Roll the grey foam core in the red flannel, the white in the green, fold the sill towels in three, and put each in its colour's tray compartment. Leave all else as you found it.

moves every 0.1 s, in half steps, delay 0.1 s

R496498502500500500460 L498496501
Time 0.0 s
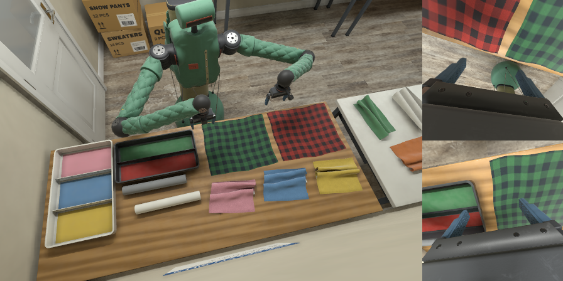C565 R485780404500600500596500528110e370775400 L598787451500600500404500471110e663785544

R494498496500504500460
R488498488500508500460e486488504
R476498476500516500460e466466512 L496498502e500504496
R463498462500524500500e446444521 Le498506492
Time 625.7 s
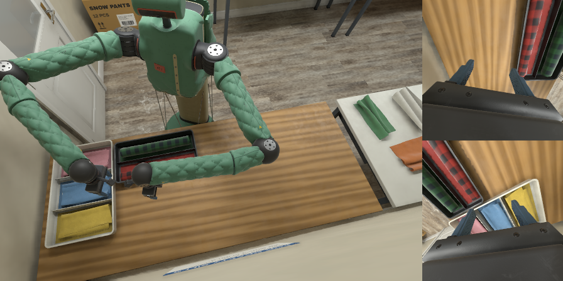C565 R376755311501600500494500400079e295672405 L434755306500600500506500600080e554714341

hold
hold
hold
hold
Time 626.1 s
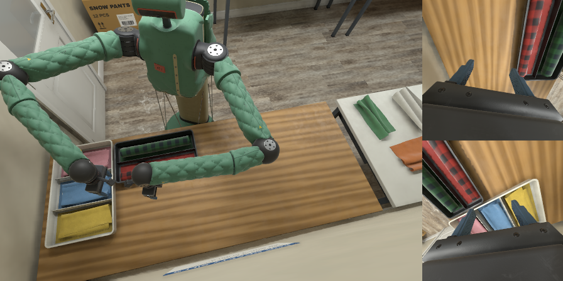C565 R376755311501600500494500400079e295672405 L434755306500600500506500600080e554714341

done
